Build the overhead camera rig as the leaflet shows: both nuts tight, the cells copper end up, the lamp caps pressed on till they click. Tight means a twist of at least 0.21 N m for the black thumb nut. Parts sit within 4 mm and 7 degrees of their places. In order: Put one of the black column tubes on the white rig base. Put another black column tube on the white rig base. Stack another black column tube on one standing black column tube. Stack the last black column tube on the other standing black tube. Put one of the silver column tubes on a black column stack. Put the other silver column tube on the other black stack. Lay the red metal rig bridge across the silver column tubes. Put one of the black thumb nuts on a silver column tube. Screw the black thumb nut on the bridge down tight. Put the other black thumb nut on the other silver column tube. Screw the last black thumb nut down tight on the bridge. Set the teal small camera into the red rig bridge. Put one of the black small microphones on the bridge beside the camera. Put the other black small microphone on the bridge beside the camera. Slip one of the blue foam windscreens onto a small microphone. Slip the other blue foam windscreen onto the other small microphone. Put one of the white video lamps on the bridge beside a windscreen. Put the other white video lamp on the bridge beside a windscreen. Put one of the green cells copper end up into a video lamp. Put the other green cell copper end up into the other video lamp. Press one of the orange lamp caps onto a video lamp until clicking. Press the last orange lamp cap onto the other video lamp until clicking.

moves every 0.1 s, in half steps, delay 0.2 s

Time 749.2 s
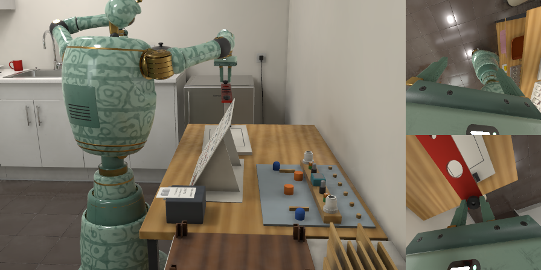C516 R529584787501600500409501541028e518534715 L388558810500600500584500446110e319514796

R502512500500612502500
R502512500500614502500
R500514500500612500500
R500514500500612500500
R502514500500614500500
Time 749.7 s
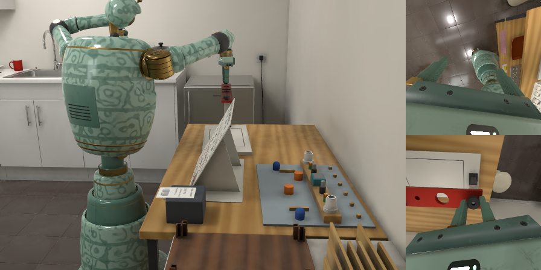C516 R529584787500600500488500599028e516529716 L388559810500600500584500446110e319514796

R502514498500612502500e494482501
R502514498500606500500e494482501
R502514498500570500500e494490499
R502514498500530500500
hold
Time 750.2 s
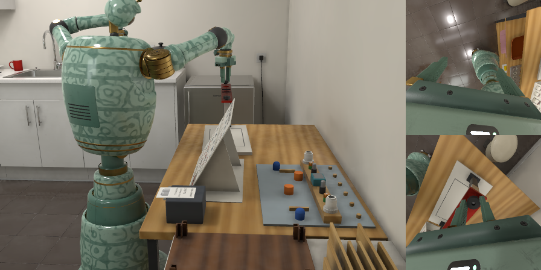C516 R528584787500600500576500565028e514523716 L388558810500600500584500446110e319514796

hold
R502504498
R502498498500500500514
R502496500500500500512
hold
hold
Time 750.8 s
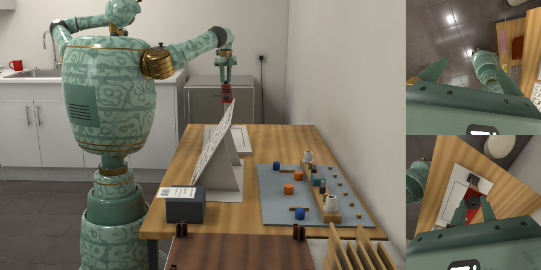C516 R529585787500600500580500560042e514522716 L388559810500600500584500446110e319514796

hold
R500502498
R502504498500492500500
R500502498500456500500
R500500500500418500500
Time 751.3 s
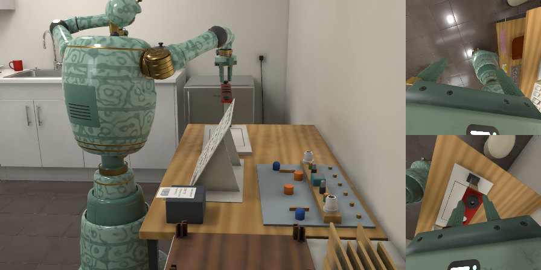C516 R529584787500600500579500561040e514523716 L389559810500600500584500446110e319514796

R500500500500398500500
R498500500500394500500
R498498498500392500500
R498500498500394500500
R500500500500394500500e502512498
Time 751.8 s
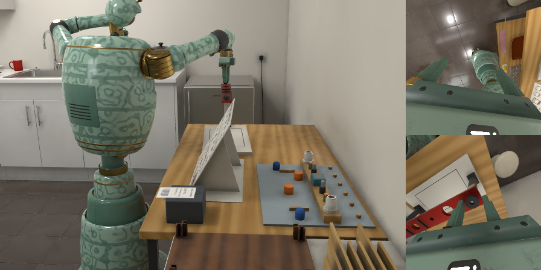C516 R529585787500600500511500599040e516528716 L389559810500600500584500446110e319514796

R500500500500394500500
R498498500500394500500
R498498498500394500500
R500500498500394500500
R500500500500394500500
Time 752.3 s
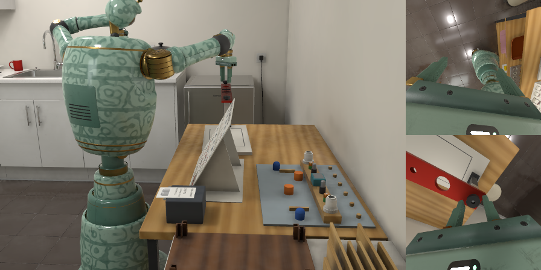C516 R529584787500600500430500572040e517531716 L388559810500600500584500446110e319514796

R500500500502394500500
R498500500502394500500
R500500500500394498500
R500500500500394498500
R498500500500394498500e500512500
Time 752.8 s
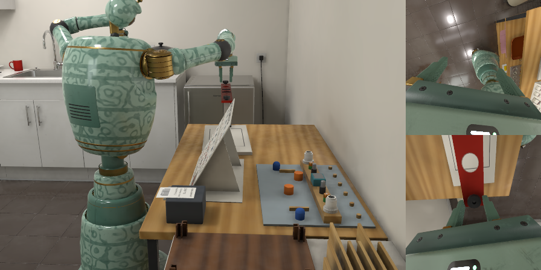C516 R529584787500600500404500472040e518538716 L389559810500600500584500446110e319514796

R498498500500394500500
R500498498500394500500
R500500498500394500500
R500500500500394498500
R498498500502394498500
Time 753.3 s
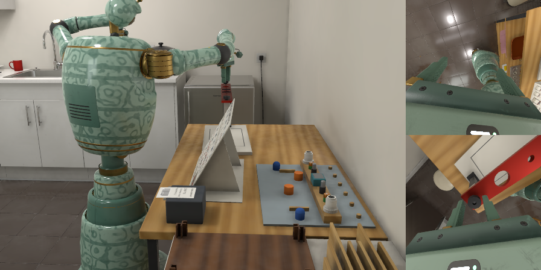C516 R529584787500600500461499408040e518541717 L388559810500600500584500446110e319514796

R498500500502394500500
R500500498500394500500
R500500500500394498500
R500498500500394498500
R498498500500394498500
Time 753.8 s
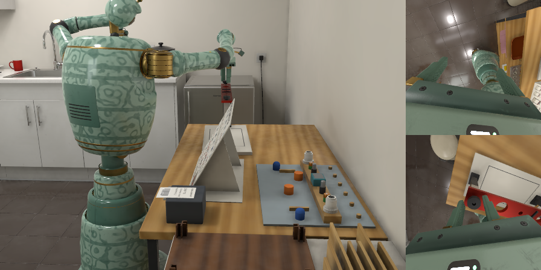C516 R529585787500600500556500417040e517546718 L389559810500600500584500446110e319514796

R498500500500402500500
R500500500500438500500
R500500498500478500500
hold
hold
